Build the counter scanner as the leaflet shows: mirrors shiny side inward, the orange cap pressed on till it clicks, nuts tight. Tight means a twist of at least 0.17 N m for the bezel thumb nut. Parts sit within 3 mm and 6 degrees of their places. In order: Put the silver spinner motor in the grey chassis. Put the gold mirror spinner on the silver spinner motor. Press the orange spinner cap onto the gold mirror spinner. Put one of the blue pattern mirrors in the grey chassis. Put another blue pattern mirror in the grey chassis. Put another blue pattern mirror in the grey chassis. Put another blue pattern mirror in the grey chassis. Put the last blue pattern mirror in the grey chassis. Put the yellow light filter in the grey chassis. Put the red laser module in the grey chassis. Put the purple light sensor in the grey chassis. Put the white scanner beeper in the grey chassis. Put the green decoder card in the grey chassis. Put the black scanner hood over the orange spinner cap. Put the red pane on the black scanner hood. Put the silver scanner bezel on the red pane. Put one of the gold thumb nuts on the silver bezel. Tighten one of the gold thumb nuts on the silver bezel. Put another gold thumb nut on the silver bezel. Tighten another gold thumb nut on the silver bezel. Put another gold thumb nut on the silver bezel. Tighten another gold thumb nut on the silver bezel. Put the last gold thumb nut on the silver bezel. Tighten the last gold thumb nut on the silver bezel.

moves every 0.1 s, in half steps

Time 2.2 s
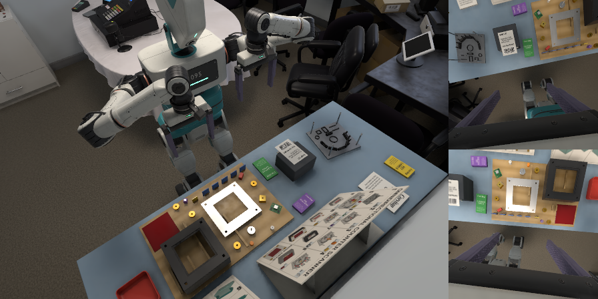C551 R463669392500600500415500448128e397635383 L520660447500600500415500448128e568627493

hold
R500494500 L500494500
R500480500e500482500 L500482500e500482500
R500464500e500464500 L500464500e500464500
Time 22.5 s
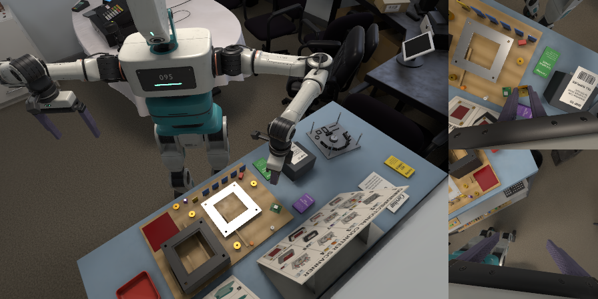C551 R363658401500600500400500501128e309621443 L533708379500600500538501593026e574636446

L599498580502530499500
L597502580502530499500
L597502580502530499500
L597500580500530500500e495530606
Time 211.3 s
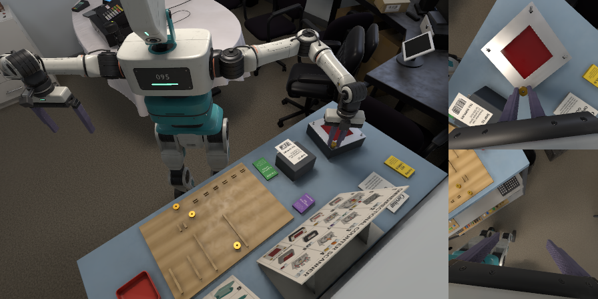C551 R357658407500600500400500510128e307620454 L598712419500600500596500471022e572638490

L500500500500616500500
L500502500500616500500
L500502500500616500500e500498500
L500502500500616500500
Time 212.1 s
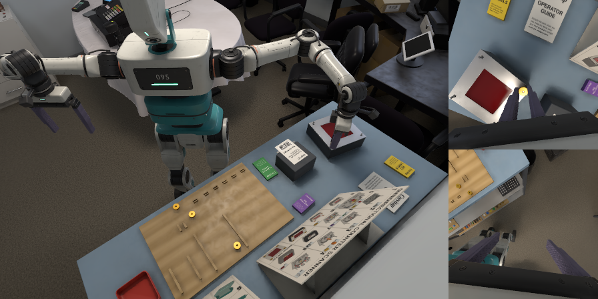C551 R357658407500600500400500510128e307620454 L598712419500600500454500411022e573638490

L500502500500608500500
L500502500500568500500
L500502500500524500500
hold
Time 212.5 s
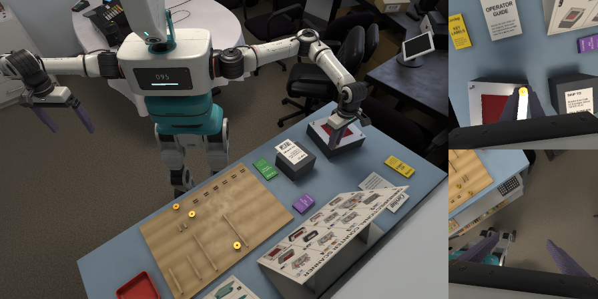C551 R357658407500600500400500510128e307620454 L598712419500600500416500446022e573638490

hold
L500502500500498500515
L500502500500492500507
L500500500500470500500
L500500500500446500500e501506502
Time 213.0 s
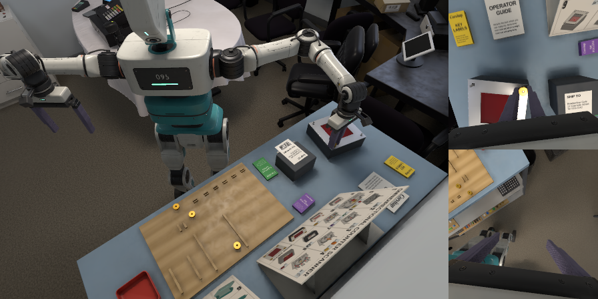C551 R357658407500600500400500510128e307620454 L598712419500600500421500438022e573638490

L500500500500418500500
L500500500500396500500
L500500500500388500500e501502502
L500500500500386500500
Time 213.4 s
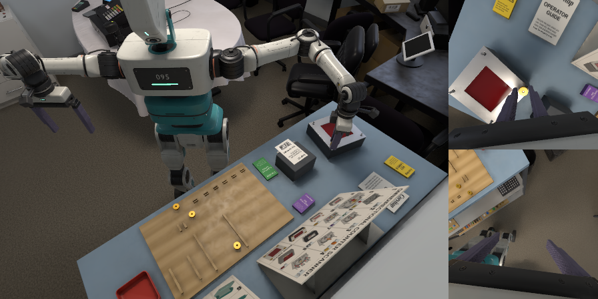C551 R357658407500600500400500510128e307620454 L598712420500600500471500404029e572638490

L500500500500384500500
L500500500500384500500e501502502
L500500500500384500500
L500500500500384500500
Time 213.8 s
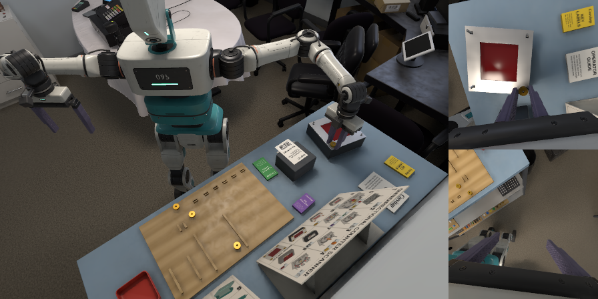C551 R357658407500600500400500510128e307620454 L598712420500600500564500423029e573638490

L500500500500384500500e501504502
L499500498499384498500
L500500500499384498500
L500500500500386500500e500502504
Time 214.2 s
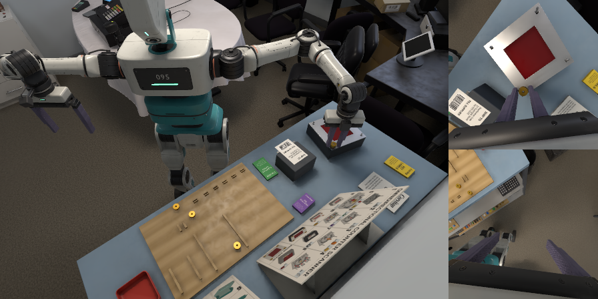C551 R357658407500600500400500510128e307620454 L598712419500600500600500500029e573638490

L500500500498386501500
L500500500500384500500
L500500500500384500500e501502502
L499500498500384500500
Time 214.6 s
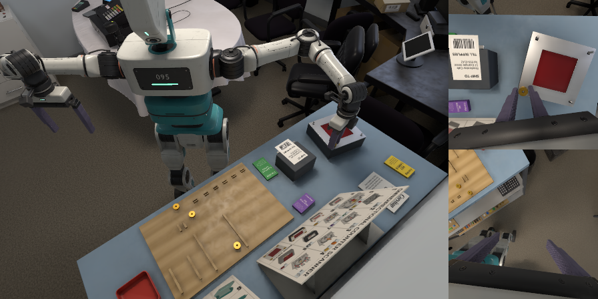C551 R357658407500600500400500510128e307620454 L598712419500600500564500577029e573638490

L500500500500384500500
L500500500500386500500e501502502
L500500500500386500500
L500500500500384500500
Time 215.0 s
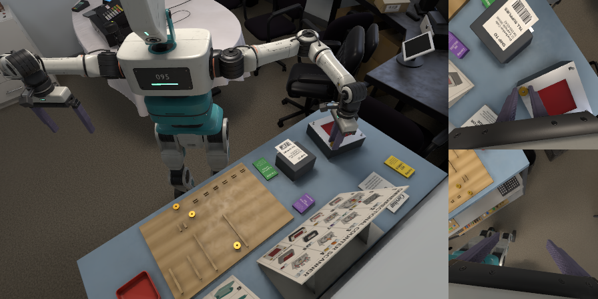C551 R357658407500600500400500510128e307620454 L598712419500600500482500598029e572638490

L500500500502384499500e500498500
L500500500502384499500
L500500500500384500500e501506502
L500500500500392500500
